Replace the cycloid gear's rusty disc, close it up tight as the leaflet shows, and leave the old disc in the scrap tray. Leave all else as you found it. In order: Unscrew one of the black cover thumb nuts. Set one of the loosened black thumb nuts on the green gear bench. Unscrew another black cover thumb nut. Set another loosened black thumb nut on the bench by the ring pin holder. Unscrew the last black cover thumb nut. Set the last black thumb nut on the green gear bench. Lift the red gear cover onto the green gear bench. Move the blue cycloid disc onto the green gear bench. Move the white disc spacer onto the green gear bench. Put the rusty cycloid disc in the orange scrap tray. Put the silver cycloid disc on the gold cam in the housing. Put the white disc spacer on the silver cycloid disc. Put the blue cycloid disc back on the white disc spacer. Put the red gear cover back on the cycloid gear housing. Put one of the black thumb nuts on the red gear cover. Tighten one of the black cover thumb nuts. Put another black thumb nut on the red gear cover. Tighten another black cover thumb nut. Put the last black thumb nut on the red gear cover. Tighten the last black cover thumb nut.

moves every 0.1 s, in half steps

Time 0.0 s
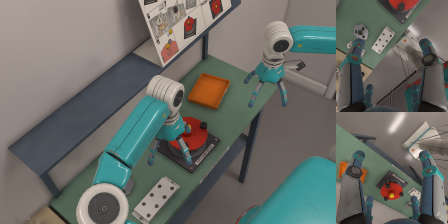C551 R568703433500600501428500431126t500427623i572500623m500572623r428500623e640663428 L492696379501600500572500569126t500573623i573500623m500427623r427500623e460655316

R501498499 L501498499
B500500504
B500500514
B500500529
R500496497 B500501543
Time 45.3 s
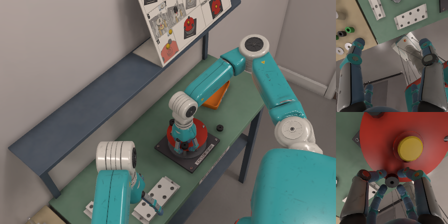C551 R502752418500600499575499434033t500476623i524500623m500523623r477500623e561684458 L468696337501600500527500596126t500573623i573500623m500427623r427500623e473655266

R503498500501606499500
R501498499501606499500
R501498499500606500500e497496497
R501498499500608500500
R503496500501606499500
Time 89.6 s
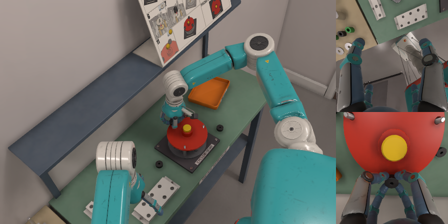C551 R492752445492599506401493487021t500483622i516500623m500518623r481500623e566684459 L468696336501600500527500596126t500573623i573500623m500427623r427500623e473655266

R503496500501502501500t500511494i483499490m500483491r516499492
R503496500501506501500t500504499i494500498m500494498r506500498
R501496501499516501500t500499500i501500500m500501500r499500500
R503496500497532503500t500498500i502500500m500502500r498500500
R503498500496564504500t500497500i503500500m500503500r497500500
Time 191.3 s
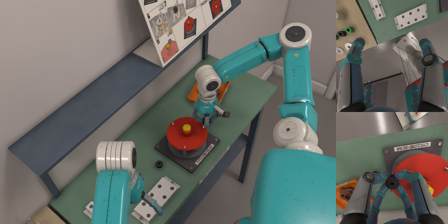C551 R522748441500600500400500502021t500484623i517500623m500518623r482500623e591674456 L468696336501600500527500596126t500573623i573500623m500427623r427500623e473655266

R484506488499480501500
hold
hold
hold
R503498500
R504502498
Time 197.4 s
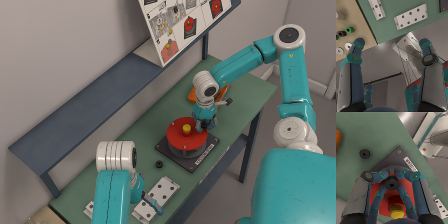C551 R521753440500600500451500413029t500480623i520500623m500522623r478500624e588676458 L468696337501600500527500596126t500573623i573500623m500427623r427500623e473655266

R501498499499394501500t500496500i504500500m500501500
R501498501500394500500r499500500
R500496500500394500500
R500496500499394501500
R503498500499394501500
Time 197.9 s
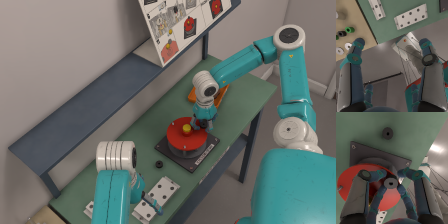C551 R521753440500600500540500408034t500476623i524500623m500523623r476500623e588676458 L468696336501600500527500596126t500573623i573500623m500427623r427500623e473655266

R503498500500394500500
R500496500500392500500
R500498500500394500500
R501498499499394501500e499494499
R501498499499394501500
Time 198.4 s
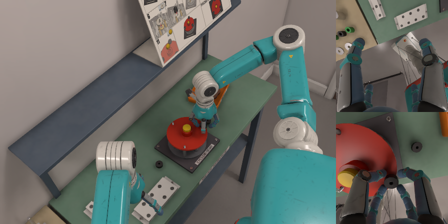C551 R521753440500600500600500495034t500476623i524500623m500523623r476500623e588676458 L468696337501600500527500596126t500573623i573500623m500427623r427500623e473655266

R500496500499394501500
R503498500500394500500
R503498500500392500500
R501498499499394501500
R500496500499394501500
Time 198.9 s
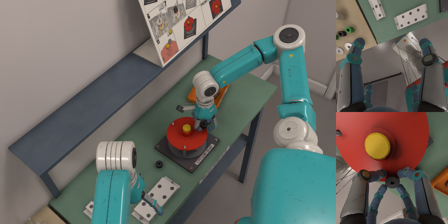C551 R521753440500600500565500576034t500476623i524500623m500523623r476500623e588676458 L468696336501600500527500596126t500573623i573500623m500427623r427500623e473655266

R501496501500394500500
R503498500500394500500
R501498499500392500500
R501498499500394500500
R501498499499394501500
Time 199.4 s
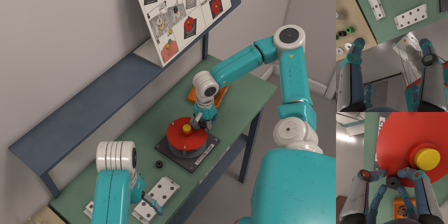C551 R521753440500600500461500592034t500476623i524500623m500523623r476500623e588677458 L468696336501600500527500596126t500573623i573500623m500427623r427500623e473655266

R500498500499394501500
R500496500500394500500
R501496499500394500500e494492498
R501498499500394500500
R500496500500400500500
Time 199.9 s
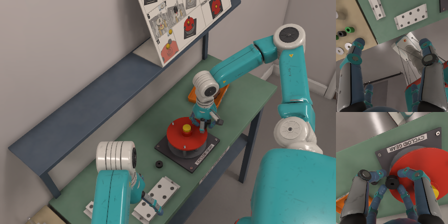C551 R521753440499600500401499515034t500476623i524500623m500523623r476500623e588675457 L468696336501600500527500596126t500573623i573500623m500427623r427500623e473655266

R503500500499438499500
R503498500500480500500
hold
R501496499500500500500
hold
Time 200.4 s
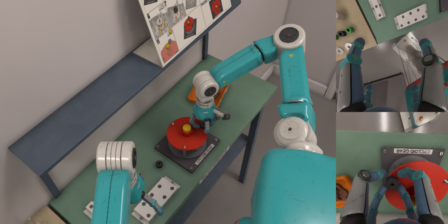C551 R521753440500600500401500488034t500476623i524500623m500523623r476500623e588676457 L468696336501600500527500596126t500573623i573500623m500427623r427500623e473655266

R500498500t500505500i496500500m500496500r504500500
Rm500495500r505500500
Rt500505500i496500500m500495500r505500500
R503498500500504500500t500505500i495500500m500494500r506500500
R503498500500506500500t500505500i495500500m500500499r501500500
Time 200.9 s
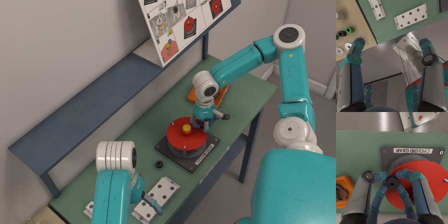C551 R521753440500600500401500489024t500482624i519500623m500520624r480500624e588676458 L468696336501600500527500596126t500573623i573500623m500427623r427500623e473655266

R503498500500512500500t500502500m500500499
R501498499500524500500t500503498i497500498m500493497r506500497
R500498500500556500500t500509495i489500494m500484493r515500493
R500498500500590500500t500512494i484500492m500479491r520500491
R503496500500604500500
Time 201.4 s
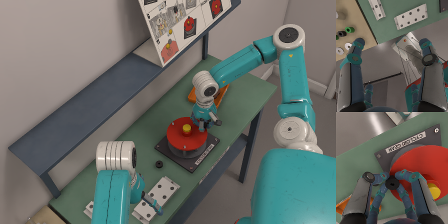C551 R521753440500600500409500540022t500484623i517500622m500519623r482500623e588676458 L468696336501600500527500596126t500573623i573500623m500427623r427500623e473655266

R503496500503606500500m500482492r517500492
R503496500501608499500m500481491
R503496500500608500500t500513493i482500490m500479489r519500490
R503498500500608500500t500514492i480500489m500477488r521500488
R504496501501608499500t500516491i478500487m500475486r523500487
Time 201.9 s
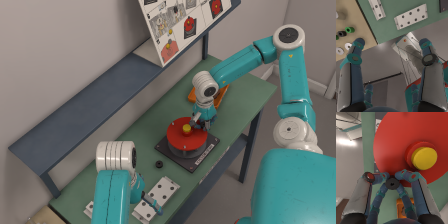C551 R521753440500600500487500599021t500484623i517500623m500519623r482500623e588676458 L468696336501600500527500596126t500573623i573500623m500427623r427500623e473655266

R504496501501606499500
R504496501501608499500
R506496500500608500500m500476487
R506496500500608500500
R506496500501608499500
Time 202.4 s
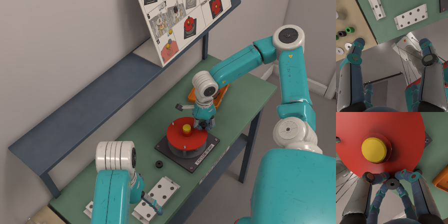C551 R520753440500600500577500564021t500484623i517500622m500519623r482500623e588677458 L468696337501600500527500596126t500573623i573500623m500427623r427500623e473655266

R506496500501608499500
R507496498501608499500
R507496498500608500500
R507496498500608500500
R507496498501608499500e499492499
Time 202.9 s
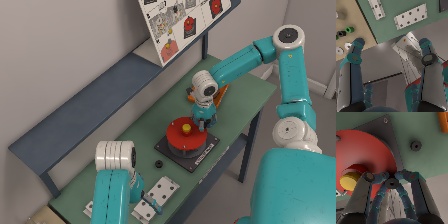C551 R521753441499600500595501467021t500484623i517500622m500518623r482500623e588677458 L468696337501600500527500596126t500573623i573500623m500427623r427500623e473655266

R507496498501606499500
R505496497500608500500
R505496497500608500500
R505496497499608499500
R504496496499606499500
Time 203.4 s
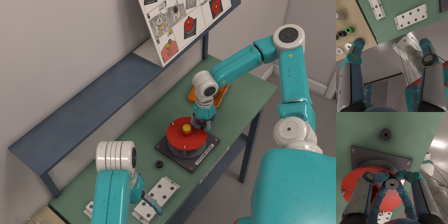C551 R521753441500600500531500405021t500484623i517500622m500518623r482500623e588676458 L468696337501600500527500596126t500573623i573500623m500427623r427500623e473655266

R504496496501606499500
R504496496501606499500
R504496496500608500500
R504496496500608500500
R503496497500600500500
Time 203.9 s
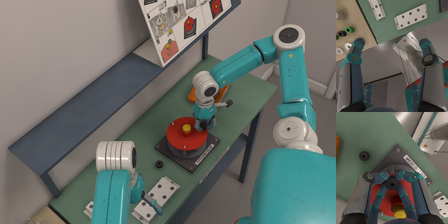C551 R521753440500600500429500430021t500484623i517500622m500519623r482500623e588676458 L468696337501600500527500596126t500573623i573500623m500427623r427500623e473655266

R503496497500562500500
Rt500514493i482500491m500479490r520500490
Rt500512494i484500492m500481491r518500491
Rt500514493i482500490m500479489r520500489
Rt500511495i485500493m500483492r517500492
Rt500504499i495500498m500494498r506500498
R503496497500494500500t500499500i501500500m500501500r499500500
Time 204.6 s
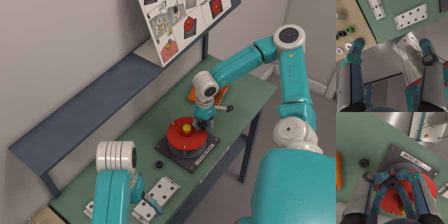C551 R521753440500600500418500443023t500483624i517500623m500519624r481500624e588676458 L468696337501600500527500596126t500573623i573500623m500427623r427500623e473655266

R501498499500482500500t500498500i502500500m500502500r498500500
R501498499499468499500t500497499i503500499m500503499r497500499
R501498499499438499500t500496499i504500499m500504499r497500499
R501498499500408500500t500495499i504500500r496500499
R500496500499396501500t500496500m500502500
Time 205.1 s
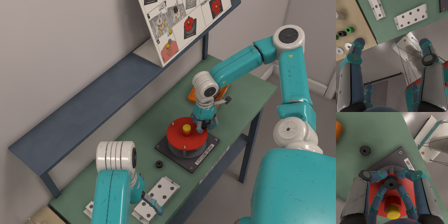C551 R521753440500600500452500412031t500478623i521500622m500523623r477500623e588677458 L468696336501600500527500596126t500573623i573500623m500427623r427500623e473655266

R500496500499396501500i502500501r499500500
R503498500500394500500
R503498500500394500500e499494499
R500496500499394501500
R500496500499392501500i501500500
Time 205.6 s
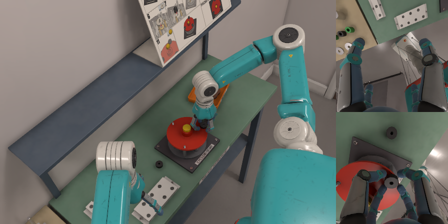C551 R521753440500600500557500418034t500476623i523500623m500524623r476500623e588676458 L468696336501600500527500596126t500573623i573500623m500427623r427500623e473655266

R503498500500394500500
R501498499500394500500
R501496499499394501500
R501496499499394501500
R501498501499394501500
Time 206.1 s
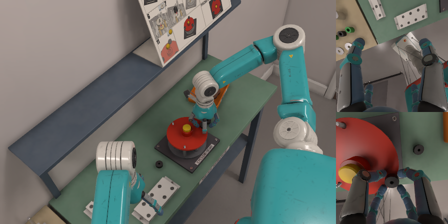C551 R521753440500600500600500505034t500476623i524500623m500524623r476500623e588676458 L468696336501600500527500596126t500573623i573500623m500427623r427500623e473655266

R500498500500394500500
R501498499500394500500
R501498499499394501500
R503496500499392501500
R501496501500392500500
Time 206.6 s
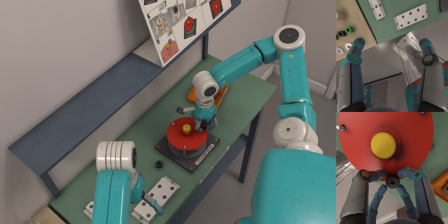C551 R521753440500600500548500588034t500476623i524500623m500524623r476500623e588677458 L468696336501600500527500596126t500573623i573500623m500427623r427500623e473655266

R500498500500394500500
R501498499499394501500e497492497
R501496499499394501500
R501496499500394500500
R503500500500394500500
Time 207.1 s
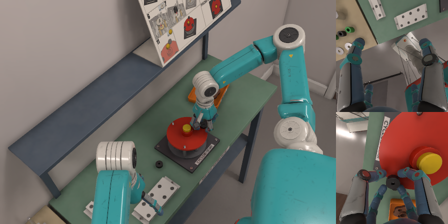C551 R521753440500600500452500588034t500476623i524500623m500524623r476500623e588676458 L468696336501600500527500596126t500573623i573500623m500427623r427500623e473655266

R500498500500392500500
R500496500500394500500
R501496499500394500500
R503496500499394501500
R503498500499402499500
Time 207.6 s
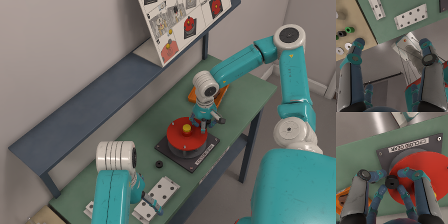C551 R521753440500600500400500506034t500476623i524500623m500524623r476500623e588676458 L468696336501600500527500596126t500573623i573500623m500427623r427500623e473655266

R501498499500438500500
R500498500500478500500
hold
R501498499500500500500
Rt500503500i496500500m500496500r504500500
Rt500504500m500495500r505500500
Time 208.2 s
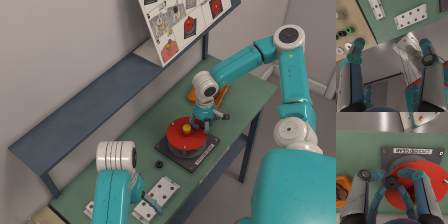C551 R521753440500600500401500488033t500477623i523500623m500524623r476500623e588676458 L468696336501600500527500596126t500573623i573500623m500427623r427500623e473655266

R500496500500502500500t500504500i496500500m500495500r505500500
R500496500500504500500t500504500i495500500m500495500r505500500
R501498499500506500500t500504500m500495500r500500499
R503498500500512500500t500504500i495500500m500499499r500500499
R503498500500524500500t500499500i495500500m500500499
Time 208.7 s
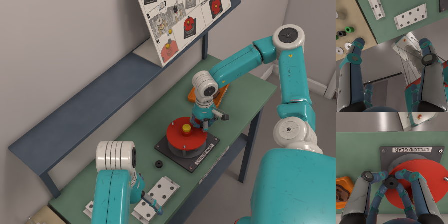C551 R521753440500600500400500493024t500482623i518500623m500519624r479500623e588676458 L468696336501600500527500596126t500573623i573500623m500427623r427500623e473655266

R503498500500556500500t500503498i496500498m500493497r506500498
R500498500500590500500t500509496i488500494m500483493r515500494
R501498501500604500500t500512495i484500491m500480491r518500492
R503498500503606500500
R503496500501608499500
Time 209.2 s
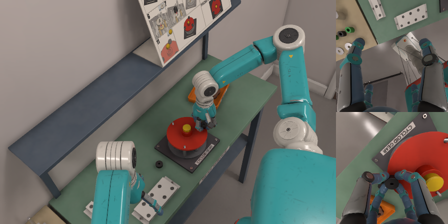C551 R521753440500600500425500566022t500483623i516500623m500519623r481500623e588677458 L468696336501600500527500596126t500573623i573500623m500427623r427500623e473655266

R503496500500608500500t500512494i482500490m500479489r518500491
R503498500500608500500t500513493i480500489m500477488r520500490
R506498500501606499500t500515492i478500487m500475486r522500488
R506496500501608499500
R506496500500608500500t500514492e500492497
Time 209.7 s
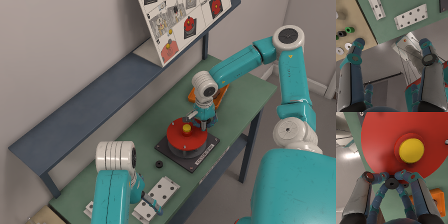C551 R520753440500600500517500598021t500483623i516500623m500518623r481500622e588677458 L468696337501600500527500596126t500573623i573500623m500427623r427500623e473655266

R507496498500608500500m501476486
R505496497501606499500
R505498497501606499500
R505496497500608500500
R505496497500608500500
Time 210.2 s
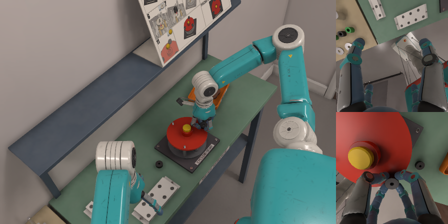C551 R520753440500600500593500537021t500483622i516500623m500518623r482500622e588676458 L468696337501600500527500596126t500573623i573500623m500427623r427500623e473655266

R505496497500606500500
R504496496500606500500m501476486
R504496496499608499500m501476486
R504496496499608499500m501476486
R502496494500606500500m502476486
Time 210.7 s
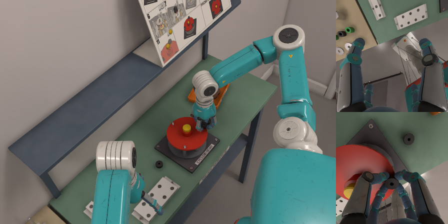C551 R521753441500600500580500440021t500483622i516500623m500518623r481500622e588676458 L468696337501600500527500596126t500573623i573500623m500427623r427500623e473655266

R502496494500606500500i479500488m502476487
R502496494500608500500m502476487
R502496494500608500500m502476487
R501496496500606500500m502476486
R501496496500606500500m502476486e496494499
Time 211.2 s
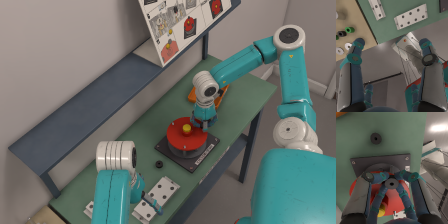C551 R521753440500600500491500400021t500483622i516500623m500518623r481500622e588677458 L468696337501600500527500596126t500573623i573500623m500427623r427500623e473655266

R501496496500608500500m502476486
R501496496500608500500m502476486
R500496497500600500500m502476486
R500496497500562500500m502476486
R501496499500522500500m502476486
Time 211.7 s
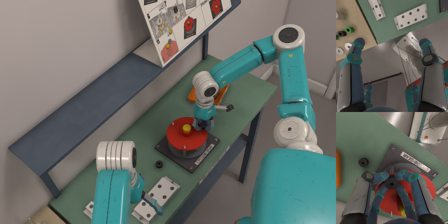C551 R521753440500600500418500443021t500483622i516500623m500518623r481500622e588676458 L468696337501600500527500596126t500573623i573500623m500427623r427500623e473655266

Rm503476486
Rm503476486
Rt500511495i484500492m502481491r517500492
R501496499500498500500t500504499i494500498m501493498r506500498
R501496499500494500500t500499500i501500500m500501500r499500500
R501498499500484500500t500498500i502500500m500502500r498500500
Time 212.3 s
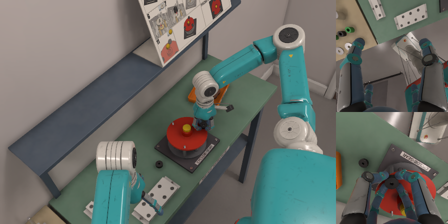C551 R521753440500600500419500441024t500481623i518500623m500519624r479500623e588676458 L468696336501600500527500596126t500573623i573500623m500427623r427500623e473655266

R501498499500468500500t500497499i503500499m500503499r497500499
R501498499500436500500t500497499i504500499m500503499r497500499
R501498499500408500500t500497500i503500500
R500498500499398501500t500499500m500502500
R500496500499394501500t500499500i503500500m500502500r500500501
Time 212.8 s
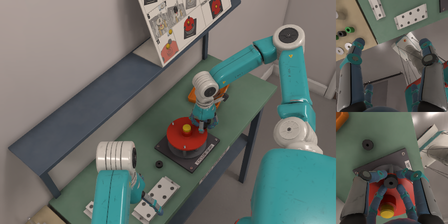C551 R521753440500600500479500402031t500478623i521500623m500523623r476500622e588676458 L468696336501600500527500596126t500573623i573500623m500427623r427500623e473655266

R503496500500392500500t500499500i503500500
R503498500500392500500
R500498500500394500500
R500498500500394500500
R503498500500394500500
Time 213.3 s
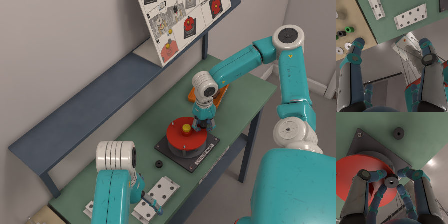C551 R521753440500600500572500431033t500477623i524500623m500524623r477500623e588677458 L468696336501600500527500596126t500573623i573500623m500427623r427500623e473655266

R503496500499394501500r499500500
R500496500499392501500t500499500
R500498500500394500500e496494499
R503498500500394500500
R501496499499394501500
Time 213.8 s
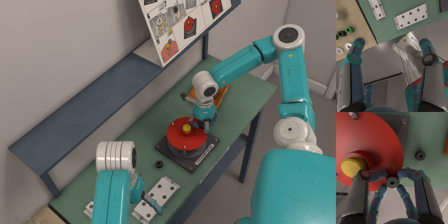C551 R521753440500600500597500525034t500476623i524500623m500524623r476500623e588676458 L468696336501600500527500596126t500573623i573500623m500427623r427500623e473655266

R503498500500394500500
R500498500500394500500
R500498500500392500500
R501498499499392501500
R503496500499394501500
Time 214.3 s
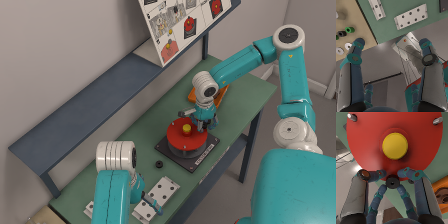C551 R521753440500600500530500596034t500476623i524500623m500524623r476500623e588676458 L468696336501600500527500596126t500573623i573500623m500427623r427500623e473655266

R503496500500394500500
R500498500500394500500
R500498500500394500500
R500498500500394500500
R503498500499394499500
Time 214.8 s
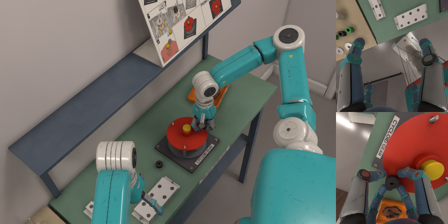C551 R521753440500600500435500576034t500476623i524500623m500524623r476500623e588677458 L468696336501600500527500596126t500573623i573500623m500427623r427500623e473655266

R503498500499392499500
R501498499499392501500
R500496500499394501500
R501496501500402500500e496494499
R501498499500438500500
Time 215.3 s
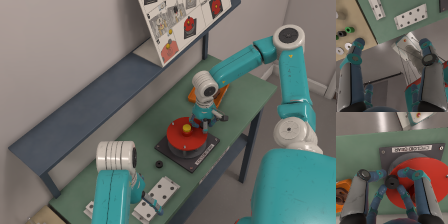C551 R521753440500600500400500492034t500476623i524500623m500524623r476500623e588676458 L468696336501600500527500596126t500573623i573500623m500427623r427500623e473655266

hold
hold
hold
Rt500504500i496500500m500496500r505500500
hold
R501498501500502500500t500504501m500496501r505500500
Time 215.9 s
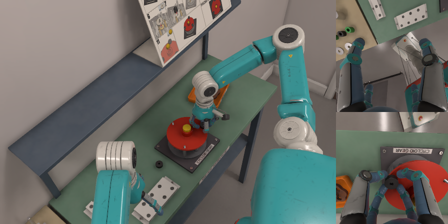C551 R521753440500600500401500488028t500479623i521500623m500521623r479500623e587676458 L468696336501600500527500596126t500573623i573500623m500427623r427500623e473655266

R501498501500506500500t500504500i496500500m500495500r506500499
R501496499500512500500t500504501i496500501m500495500r501500500
R501496499500524500500t500503500i496500501m500499500
R501498499500556500500t500500499i495500500r499500500
R501498499501590501500t500508496i490500495m500488495r513500495
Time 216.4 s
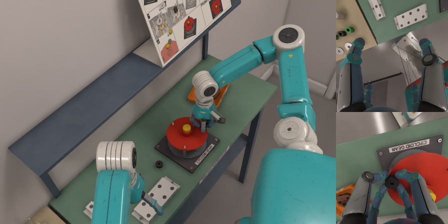C551 R521753440500600500402500521025t500481623i518500624m500520624r479500624e588676458 L468696336501600500527500596126t500573623i573500623m500427623r427500623e473655266

R500498500503604500500t500521488i473500482m500469481r531500481
R501498501501606499500t500525484i468500475m500464474r537500474
R503496500500606500500t500524485r535500475
R503496500500606500500i469500477r534500476
R503496500500606500500t500526483i466500473m500463470r537500471
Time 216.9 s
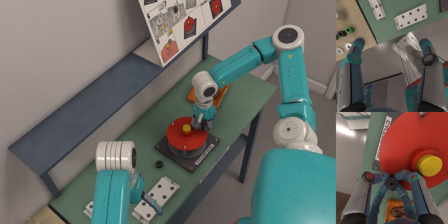C551 R521753440500600500466500594020t500483622i516500622m500518623r482500623e587677458 L468696337501600500527500596126t500573623i573500623m500427623r427500623e473655266

R503496500500606500500t500528480i463500468m500460465r540500466
R503496500500606500500t500531476i460500463m500458460r542500461
R504496498501606499500m500458461
R504496498501606499500
R504496498501606501500t500530477
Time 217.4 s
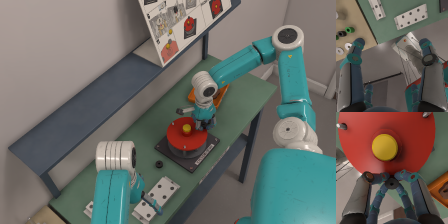C551 R520753440500600500561500579020t500484622i516500622m500517623r482500623e587677458 L468696337501600500527500596126t500573623i573500623m500427623r427500623e473655266

R504496498501606501500
R504496498500606500500
R504496498500606500500e501492499
R503496497500604500500
R503494497500586500500
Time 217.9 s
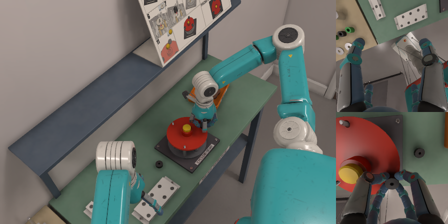C551 R521753441500600500600500494020t500484622i516500622m500517623r482500623e588676458 L468696337501600500527500596126t500573623i573500623m500427623r427500623e473655266

R503494497500566500500
R503496497500558500500
R503496497500554500500
R503494497500542500500
R503494497500528500500
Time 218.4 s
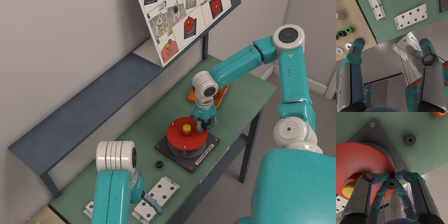C551 R521753441500600500587500450020t500484622i516500622m500517623r482500623e588676458 L468696337501600500527500596126t500573623i573500623m500427623r427500623e473655266

R501496499500500500500
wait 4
Rt500529479i461500465m499459463r541500464
Rt500515492i478500487m499476487r524500487
R501494499t500499500i499500500m500499500r501500500
Rt500498500i501500500m500501500r499500500
